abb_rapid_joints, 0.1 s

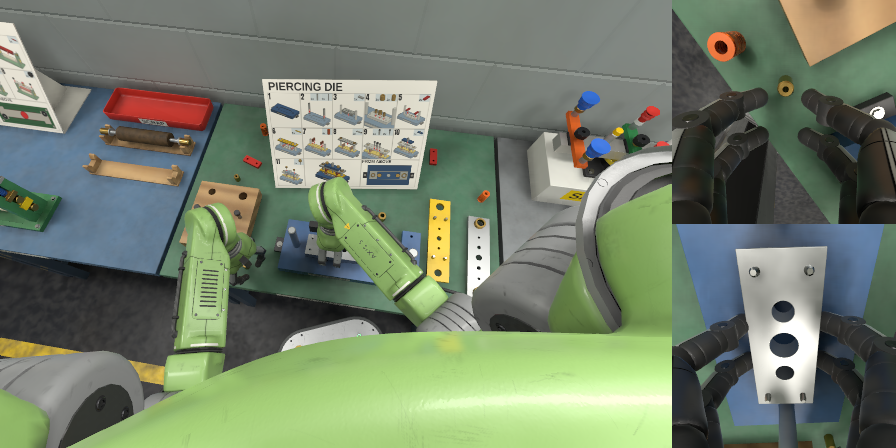R joints -25 -41 65 67 144 113 10, 345 -67 48, -2 1 -100, -93 38 2, 50, tips 18 -33 146, 18 33 146, -18 33 146, -18 -33 146. L joints -9 -52 75 66 145 108 -78, 347 157 53, 0 0 -100, 61 -79 -1, 26, tips 19 21 147, 18 -21 146, -18 -21 146, -18 21 146. Torso joints 826. Base. Head -13 67. Camera 89 -13 828, 38 -9 -92, -23 -97 0
T_ROB_R: MoveAbsJ [-25.4,-40.7,65.0,67.5,143.7,113.4,10.4], vmax, fine, tool0;
T_ROB_R: g_MoveTo 49.6;
T_ROB_R: Set_thumb [18.4,-32.7,146.3];
T_ROB_R: Set_index [18.4,32.9,146.4];
T_ROB_R: Set_middle [-18.4,32.9,146.4];
T_ROB_R: Set_ring [-18.4,-32.7,146.3];
T_ROB_L: MoveAbsJ [-8.9,-51.9,74.6,66.1,145.2,108.0,-77.7], vmax, fine, tool0;
T_ROB_L: g_MoveTo 25.7;
T_ROB_L: Set_thumb [18.5,21.0,146.7];
T_ROB_L: Set_index [18.4,-20.7,146.5];
T_ROB_L: Set_middle [-18.4,-20.9,146.4];
T_ROB_L: Set_ring [-18.4,20.7,146.3];
Set_torso [826.2];
Set_base [0.0,0.0,0.0];
Set_head [-13.4,67.1];

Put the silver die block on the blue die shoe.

T_ROB_R: MoveAbsJ [-26.5,-41.3,64.9,68.4,142.9,112.7,11.9], vmax, fine, tool0;
T_ROB_R: g_MoveTo 35.0;
T_ROB_R: Set_thumb [18.4,-8.6,138.8];
T_ROB_R: Set_index [18.4,-1.2,134.3];
T_ROB_R: Set_middle [-18.4,-1.2,134.3];
T_ROB_R: Set_ring [-18.4,1.4,134.6];
T_ROB_L: MoveAbsJ [-8.9,-52.0,74.6,66.2,145.2,107.9,-77.7], vmax, fine, tool0;
T_ROB_L: g_MoveTo 25.8;
T_ROB_L: Set_thumb [18.5,20.5,146.1];
T_ROB_L: Set_index [18.4,-20.9,146.6];
T_ROB_L: Set_middle [-18.4,-21.4,146.2];
T_ROB_L: Set_ring [-18.4,21.0,146.4];
Set_base [-0.2,-0.1,0.0];
Set_head [-13.4,67.0];
